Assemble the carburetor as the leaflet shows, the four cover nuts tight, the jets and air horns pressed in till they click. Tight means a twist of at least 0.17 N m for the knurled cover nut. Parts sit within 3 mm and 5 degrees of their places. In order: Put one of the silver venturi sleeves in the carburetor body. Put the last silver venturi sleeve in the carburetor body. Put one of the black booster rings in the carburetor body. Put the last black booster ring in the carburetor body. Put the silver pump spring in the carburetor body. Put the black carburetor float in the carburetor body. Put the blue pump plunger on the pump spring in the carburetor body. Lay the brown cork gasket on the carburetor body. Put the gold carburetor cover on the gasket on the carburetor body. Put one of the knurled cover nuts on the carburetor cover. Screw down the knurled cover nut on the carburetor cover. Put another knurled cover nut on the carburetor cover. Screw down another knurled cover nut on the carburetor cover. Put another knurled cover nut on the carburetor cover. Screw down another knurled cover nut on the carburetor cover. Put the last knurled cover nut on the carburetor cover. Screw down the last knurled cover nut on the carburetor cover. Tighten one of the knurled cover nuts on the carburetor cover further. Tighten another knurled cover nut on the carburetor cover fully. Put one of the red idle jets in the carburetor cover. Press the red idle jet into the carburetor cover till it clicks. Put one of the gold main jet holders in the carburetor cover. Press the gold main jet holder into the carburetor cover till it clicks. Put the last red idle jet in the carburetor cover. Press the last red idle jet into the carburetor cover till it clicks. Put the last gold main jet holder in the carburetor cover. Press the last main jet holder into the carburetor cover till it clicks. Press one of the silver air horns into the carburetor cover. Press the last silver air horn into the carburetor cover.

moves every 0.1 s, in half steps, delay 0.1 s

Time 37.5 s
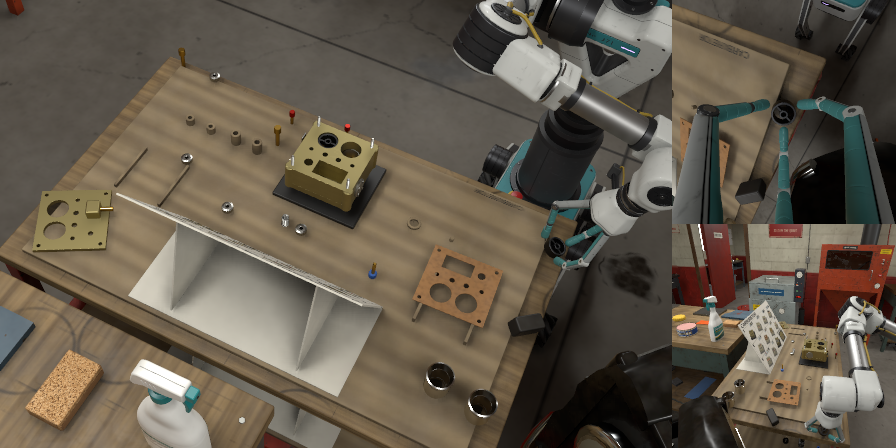C556 R630807446469594516577535446046t500469699i525514699m475514699e580716489

Rt500507501i497498501m505497501
Rt500499501i500500501m500500501
Rt500505499i492496498m507496498
Rt500508497i487493496m512493496
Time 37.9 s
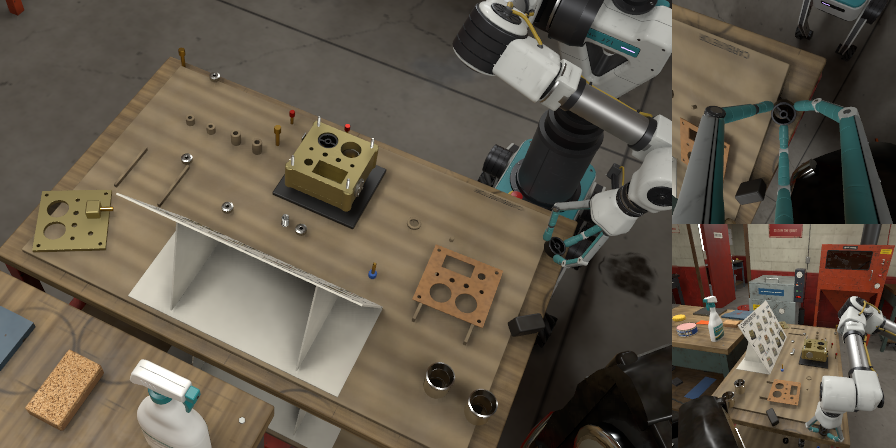C556 R630807446469594516577535446037t500474700i521512700m478512699e580716489

hold
Rt500506498i491495497m509495497
Rt500505499m509495498
hold
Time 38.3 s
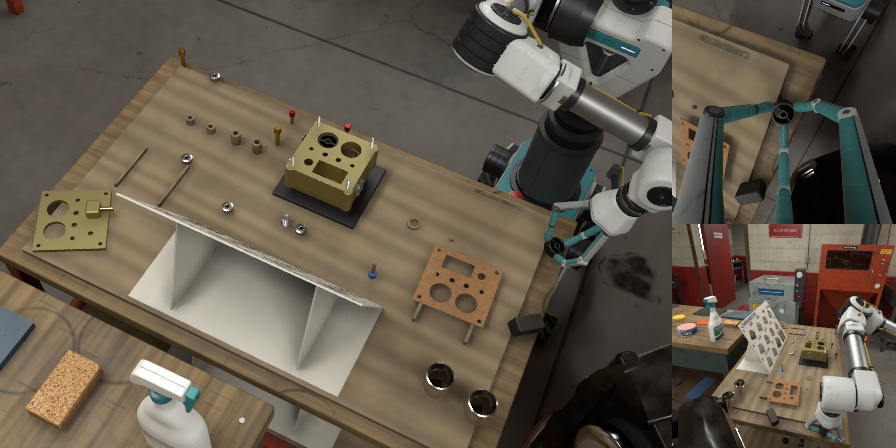C556 R630807446469594516577535446034t500476699i520511699m479512699e580716489

hold
R492480507500498498500e491488511
R479464511500494496500
R451446521499490492500
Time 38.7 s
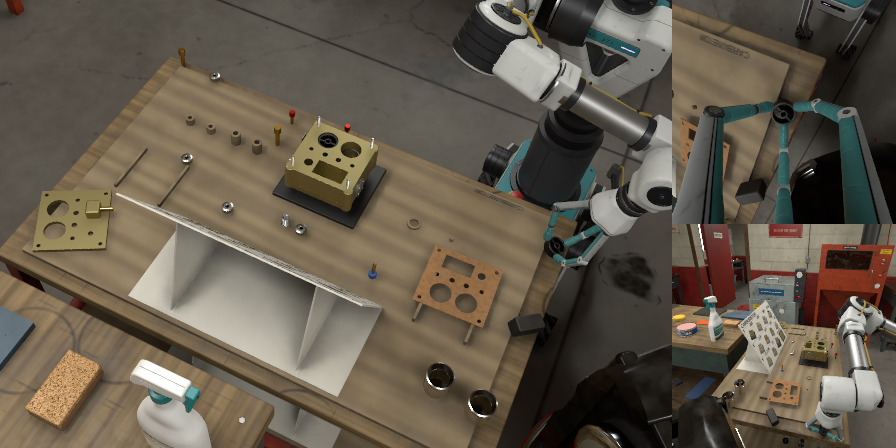C556 R630806446469594516577535446034t500476699i520511699m479512699e579714491

R428442531499486490500
R402438539499486490500t500507499i490494497m510495497
R389436545499486490500t500508498i488493496m512494496e392482593
R383434550499486490500t500509498i487493496m513493496e392486601
